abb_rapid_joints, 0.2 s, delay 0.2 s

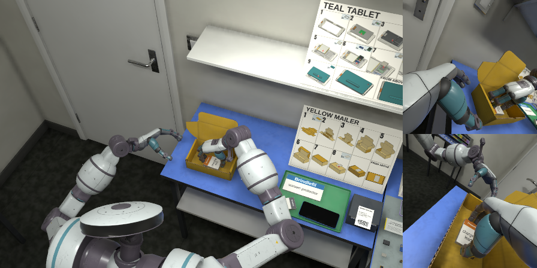R joints 96 35 -51 95 89 -81 -37, 758 -67 830, 0 1 -100, 7 100 1, 71, tips 21 13 154, 30 103 155, 6 104 154. L joints 59 39 -15 113 74 -53 51, 755 122 870, 0 -91 -42, -100 0 0, 100, tips 21 2 153, 30 -118 155, 6 -118 154. Torso joints 280. Base. Camera -277 -493 2487, 56 25 -79, 34 -94 -6
T_ROB_R: MoveAbsJ [96.3,35.4,-50.6,95.2,89.2,-81.5,-36.6], vmax, fine, tool0;
T_ROB_R: g_MoveTo 70.8;
T_ROB_R: Set_thumb [21.5,12.5,153.5];
T_ROB_R: Set_index [29.5,103.4,154.7];
T_ROB_R: Set_middle [5.8,104.0,154.3];
T_ROB_L: MoveAbsJ [59.1,38.7,-15.2,112.5,73.8,-52.6,51.0], vmax, fine, tool0;
T_ROB_L: g_MoveTo 99.6;
T_ROB_L: Set_thumb [20.9,1.9,153.4];
T_ROB_L: Set_index [30.1,-117.9,154.7];
T_ROB_L: Set_middle [5.6,-118.2,154.2];
Set_torso [280.3];
Set_base [0.0,0.0,0.0];

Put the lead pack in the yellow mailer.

T_ROB_R: MoveAbsJ [96.2,35.3,-50.6,95.1,89.0,-81.3,-36.7], vmax, fine, tool0;
T_ROB_R: g_MoveTo 70.9;
T_ROB_R: Set_thumb [21.4,11.3,153.5];
T_ROB_R: Set_index [29.5,104.5,154.7];
T_ROB_R: Set_middle [5.8,105.0,154.3];
T_ROB_L: g_MoveTo 99.1;
T_ROB_L: Set_thumb [21.0,1.8,153.4];
T_ROB_L: Set_index [30.1,-118.1,154.6];
T_ROB_L: Set_middle [5.7,-118.2,154.2];
Set_base [0.0,-0.1,0.0];
